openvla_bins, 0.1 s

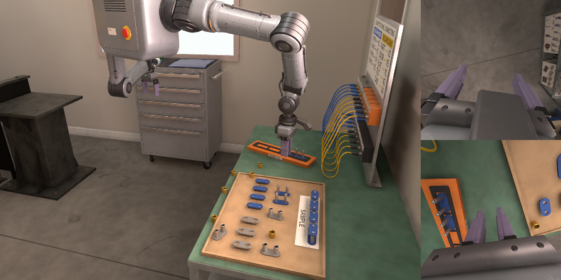R 308 48 1349, 4 91 41, -52 37 -77, 24. L -347 -277 1938, 3 91 41, 73 26 -63, 94. Base. Camera 1539, -2 -91 -41

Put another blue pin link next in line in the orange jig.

123 136 112 128 124 126 66 128 128 128 128 128 128 255 128 128 128
